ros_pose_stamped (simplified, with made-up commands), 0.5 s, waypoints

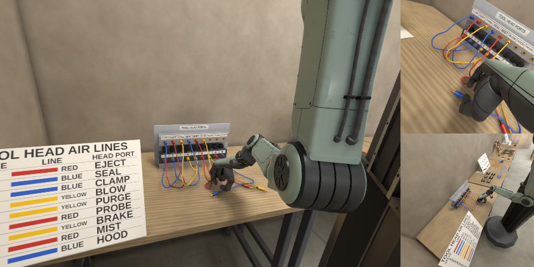R 300 -238 35, 8 13 -99, 86 -51 0, 9, tips 22 36 129, 24 76 130, 8 52 90, -13 48 79. Base. Camera 103 386 491, 41 -85 -32, -89 -45 6
pose: {position: {x: 0.3001, y: -0.2384, z: 0.0353}, orientation: {x: -0.865, y: -0.495, z: -0.068, w: 0.039}}
gripper: {position: 0.0090}
thumb: {thumb_x: 0.0220, thumb_y: 0.0361, thumb_z: 0.1287}
index: {index_x: 0.0236, index_y: 0.0764, index_z: 0.1305}
middle: {middle_x: 0.0083, middle_y: 0.0520, middle_z: 0.0896}
ring: {ring_x: -0.0134, ring_y: 0.0485, ring_z: 0.0792}
base: {forward: 0.0000, left: 0.0000, turn_left: 0.000}

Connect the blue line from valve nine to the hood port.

pose: {position: {x: 0.3036, y: -0.2319, z: -0.0029}, orientation: {x: -0.865, y: -0.495, z: -0.068, w: 0.039}}
thumb: {thumb_x: 0.0226, thumb_y: 0.0368, thumb_z: 0.1285}
index: {index_x: 0.0236, index_y: 0.0762, index_z: 0.1303}
middle: {middle_x: 0.0083, middle_y: 0.0520, middle_z: 0.0897}
ring: {ring_x: -0.0134, ring_y: 0.0485, ring_z: 0.0794}
base: {forward: 0.0002, left: 0.0000, turn_left: 0.001}
